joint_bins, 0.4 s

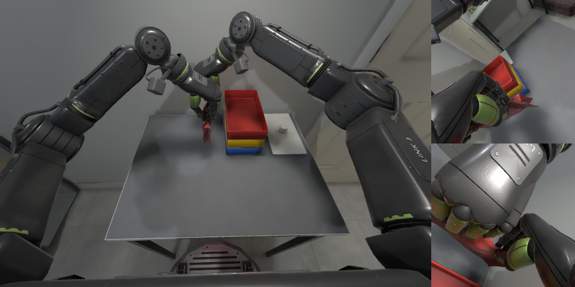R joints 91 16 -76 64 104 -70 -46, 575 17 167, 16 0 -99, 0 100 0, 0, tips 16 35 123, 21 48 125, 4 45 124, -12 47 122, -28 49 110. L joints 77 25 -57 94 92 -83 -27, 468 13 167, 7 0 -100, 0 100 0, 0, tips 16 -39 122, 20 -53 124, 4 -46 125, -13 -47 122, -28 -49 109. Torso joints 311. Base. Camera 100 -2 492, 63 -2 -77, -3 -100 0

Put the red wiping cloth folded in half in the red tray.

128 113 132 92 130 122 105 0 128 128 128 128 128 128 128 128 128 128 128 128 128 128 128 132 119 128 102 128 126 113 0 128 128 128 128 128 128 128 128 128 128 128 128 128 128 128 128 128 128 128
